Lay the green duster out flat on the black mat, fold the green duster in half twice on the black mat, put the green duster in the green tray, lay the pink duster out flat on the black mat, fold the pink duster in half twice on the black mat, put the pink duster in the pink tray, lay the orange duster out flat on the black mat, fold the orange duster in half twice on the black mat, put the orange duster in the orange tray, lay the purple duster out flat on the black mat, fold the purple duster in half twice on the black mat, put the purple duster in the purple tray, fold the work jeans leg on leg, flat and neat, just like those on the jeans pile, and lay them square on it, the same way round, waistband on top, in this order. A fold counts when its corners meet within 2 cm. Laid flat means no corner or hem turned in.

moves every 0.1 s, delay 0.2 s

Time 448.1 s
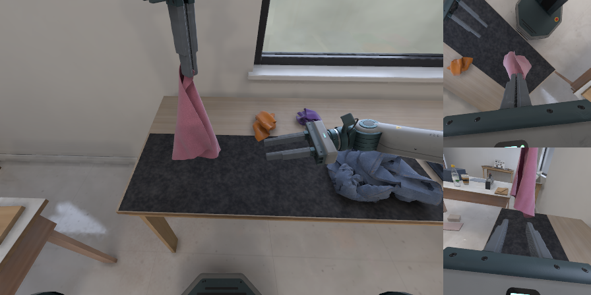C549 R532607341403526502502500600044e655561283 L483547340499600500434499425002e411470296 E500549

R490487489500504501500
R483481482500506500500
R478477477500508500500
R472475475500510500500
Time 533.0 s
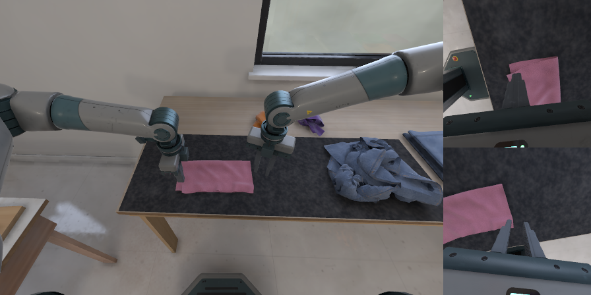C549 R536637339500600500593500463028e611533327 L463649337500600499502501600000e383560323 E500549

hold
hold
hold
hold
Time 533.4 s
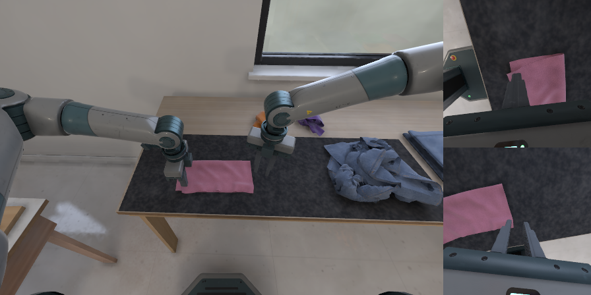C549 R536637339500600500593500464028e611533327 L465652336500600500502500600000e385562323 E500549

L501503499
L501507498
L500512498
L500514497e503507501
L499514498
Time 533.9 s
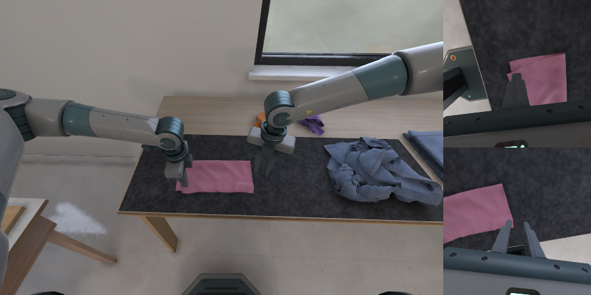C549 R536637339500600500593500464028e611533327 L465654335500600500502500600000e385563323 E500549

L500511498
L500507498
hold
hold
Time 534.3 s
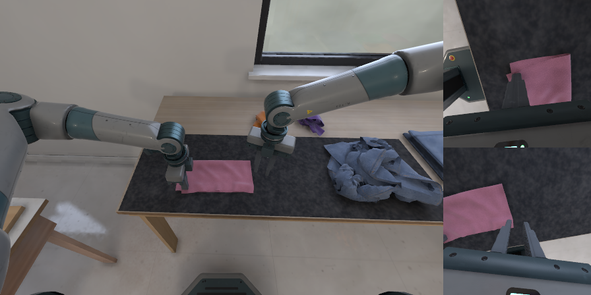C549 R536636339500600500593500463028e611533327 L465658335500600500502500600000e385565323 E500549

hold
L497501499
L495501500
L491501501
L489501502
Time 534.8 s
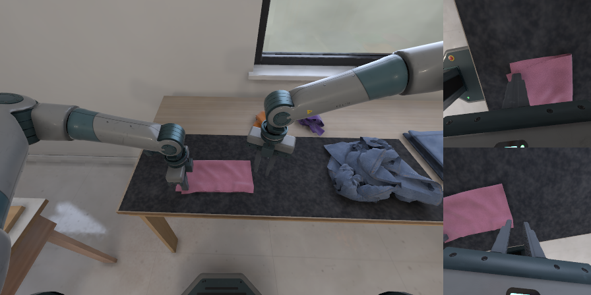C549 R536636339500600500593500463028e611533327 L465658335500600500502500600000e385565323 E500549

L487501503
L487501503
L488501502
L490501501
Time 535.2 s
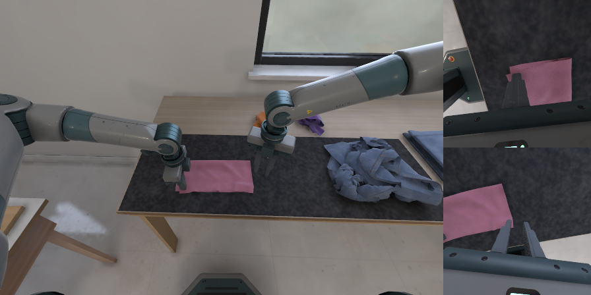C549 R536636340500600500593500463028e611533327 L462658336501600500502500600000e382565322 E500549

hold
L496501500
hold
hold
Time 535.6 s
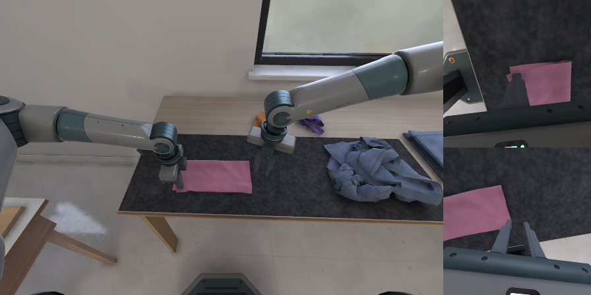C549 R536636340500600500593500463028e611533327 L459658337501600500502500600000e380564321 E500549

L498495500
L498488500
L499480500501496500500
L501473500501491500500
L501471500500485500500
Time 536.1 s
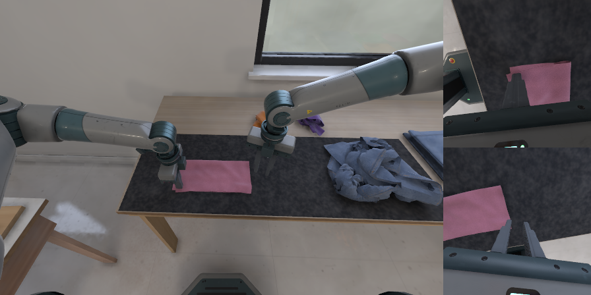C549 R536636339500600500593500463028e611533327 L459657337500600499502501600000e380563320 E500549

L501472500500481500500
L501476501500478500500e500487501
L501480502500477500500
L501485502500476501500
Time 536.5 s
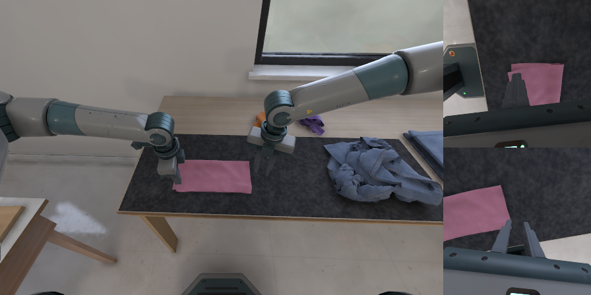C549 R536636339500600500593500464028e611533327 L459648337501600500486500599000e379559320 E500549

L502489501500477500500
L502492501500480500500
L501495500500485500500
L501497500
